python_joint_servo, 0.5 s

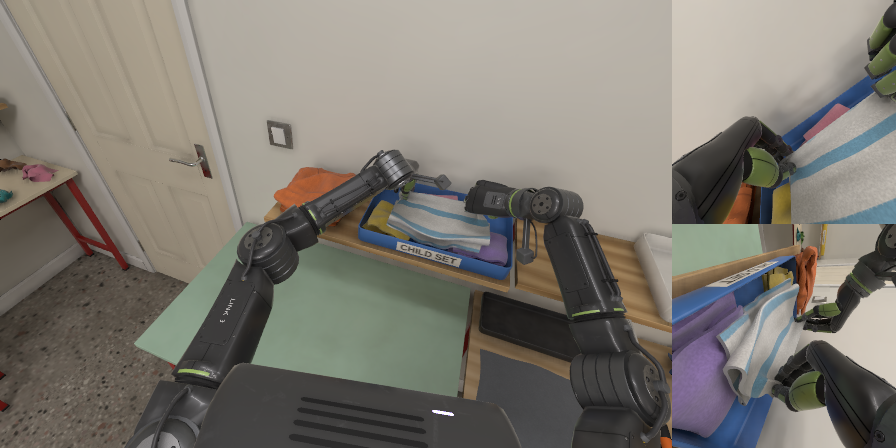R joints 88 16 -55 48 83 -58 -84, 746 -84 412, 76 0 -65, -1 100 0, 0, tips 19 39 124, 21 56 126, 4 49 126, -12 47 121, -27 49 109. L joints 97 13 -77 50 52 -63 41, 749 97 409, 29 0 -96, -96 0 -29, 0, tips 17 -37 125, 25 -51 126, 4 -51 127, -12 -47 121, -28 -50 110. Torso joints 451. Base. Camera 29 4 923, 69 28 -67, 38 -93 0
right.servo_j([1.531, 0.278, -0.961, 0.831, 1.456, -1.007, -1.471])
right.gripper.move(0.000)
right.move_thumb(0.019, 0.039, 0.124)
right.move_index(0.021, 0.056, 0.126)
right.move_middle(0.004, 0.049, 0.126)
right.move_ring(-0.012, 0.047, 0.121)
right.move_little(-0.027, 0.049, 0.109)
left.servo_j([1.693, 0.218, -1.344, 0.869, 0.911, -1.093, 0.723])
left.gripper.move(0.000)
left.move_thumb(0.017, -0.037, 0.125)
left.move_index(0.025, -0.051, 0.126)
left.move_middle(0.004, -0.051, 0.127)
left.move_ring(-0.012, -0.047, 0.121)
left.move_little(-0.028, -0.050, 0.110)
torso.move(0.451)
base.move(0.000, 0.000, 0.000)

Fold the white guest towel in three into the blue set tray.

right.servo_j([1.528, 0.280, -0.957, 0.825, 1.458, -1.005, -1.482])
right.move_thumb(0.015, 0.037, 0.123)
right.move_index(0.021, 0.060, 0.125)
right.move_middle(0.004, 0.058, 0.125)
right.move_ring(-0.013, 0.060, 0.122)
right.move_little(-0.028, 0.062, 0.110)
left.servo_j([1.693, 0.204, -1.343, 0.837, 0.911, -1.080, 0.707])
left.move_thumb(0.016, -0.037, 0.123)
left.move_index(0.022, -0.056, 0.125)
left.move_middle(0.004, -0.060, 0.125)
left.move_ring(-0.013, -0.060, 0.122)
left.move_little(-0.029, -0.062, 0.110)
